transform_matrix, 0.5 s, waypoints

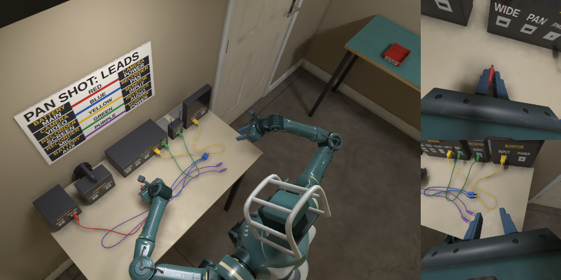R 434 -304 159, 56 26 -79, 43 -90 0, 38. L 596 162 16, 62 0 -79, 1 -100 0, 11. Base. Camera 89 465 1316, 30 -46 -83, -74 -67 10
right matrix: 0.710 0.432 0.556 0.434 0.343 -0.902 0.264 -0.304 0.615 0.003 -0.789 0.159; gripper: 0.038
left matrix: 0.787 0.005 0.617 0.596 0.004 -1.000 0.003 0.162 0.617 0.000 -0.787 0.016; gripper: 0.011
base: 0.000 0.000 0.000

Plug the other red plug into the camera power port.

right matrix: 0.710 0.432 0.555 0.434 0.343 -0.902 0.264 -0.304 0.615 0.003 -0.789 0.159
left matrix: 0.788 0.003 0.616 0.593 0.003 -1.000 0.000 0.183 0.616 0.002 -0.788 0.064; gripper: 0.000
